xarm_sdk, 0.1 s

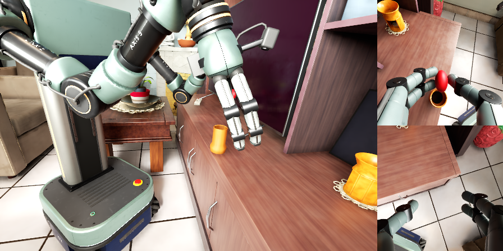R 668 -78 240, 37 12 -92, 49 -87 9, 69, tips 0 -44 145, 12 42 147, -12 43 147. L 543 228 238, 53 -39 -76, -52 -85 8, 14, tips 0 19 145, 12 -12 146, -12 -13 146. Camera 740 -346 346, -50 78 -37, 83 56 5
right.set_servo_cartesian([667.7, -78.4, 240.4, 174.6, -22.5, 31.5])
right.set_gripper_position(467)
right.move_thumb(0.0, -43.9, 145.4)
right.move_index(11.5, 42.4, 146.9)
right.move_middle(-11.5, 42.6, 147.1)
left.set_servo_cartesian([542.6, 228.4, 238.1, 174.3, -40.6, -27.8])
left.set_gripper_position(97)
left.move_thumb(0.0, 19.2, 144.7)
left.move_index(11.5, -11.6, 145.8)
left.move_middle(-11.5, -12.9, 145.9)

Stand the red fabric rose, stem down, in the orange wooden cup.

right.set_servo_cartesian([667.9, -78.7, 240.0, 174.7, -22.5, 31.5])
right.set_gripper_position(469)
right.move_thumb(0.0, -44.1, 145.4)
right.move_index(11.5, 42.7, 146.9)
right.move_middle(-11.5, 42.4, 147.1)
left.set_servo_cartesian([537.2, 233.0, 239.1, 175.7, -41.0, -29.6])
left.set_gripper_position(3)
left.move_thumb(0.0, 13.1, 142.8)
left.move_index(11.5, -7.6, 144.7)
left.move_middle(-11.5, -8.1, 144.0)
